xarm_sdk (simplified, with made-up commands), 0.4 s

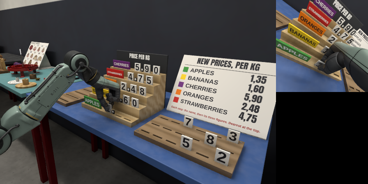R 522 53 51, 9 2 -100, 99 14 9, 0, tips 20 47 149, 22 68 151, 8 53 81, -13 50 72. Base. Camera 189 -633 369, 56 77 -31, 81 -58 2
arm.set_servo_cartesian([522.3, 52.8, 50.8, 174.8, -0.5, 98.4])
arm.set_gripper_position(0)
arm.move_thumb(19.5, 46.8, 148.8)
arm.move_index(21.9, 67.5, 150.5)
arm.move_middle(7.9, 53.3, 81.1)
arm.move_ring(-13.4, 49.6, 72.2)
base.move(0.0, 0.0, 0.0)

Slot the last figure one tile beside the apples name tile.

arm.set_servo_cartesian([521.9, 52.4, 48.4, 174.9, -0.5, 98.4])
arm.set_gripper_position(4)
arm.move_thumb(19.5, 45.9, 148.8)
arm.move_index(21.8, 68.6, 150.6)
arm.move_middle(7.9, 53.3, 80.9)
arm.move_ring(-13.4, 49.6, 72.1)
base.move(-0.2, 0.0, 0.0)
